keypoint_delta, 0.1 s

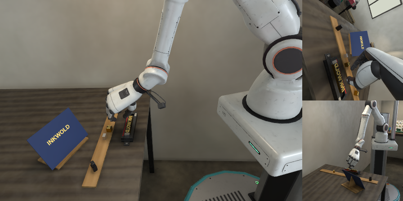R -169 593 756, -22 88 43, -91 -3 -41, 13, tips 21 42 177, 22 91 179, 9 62 103, -14 58 93, -31 56 82. Camera 663, -3 56 83, 100 5 0

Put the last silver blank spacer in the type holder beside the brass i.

R499500498485502492483502476t500499500i500499500m500500503r500500501l500500501
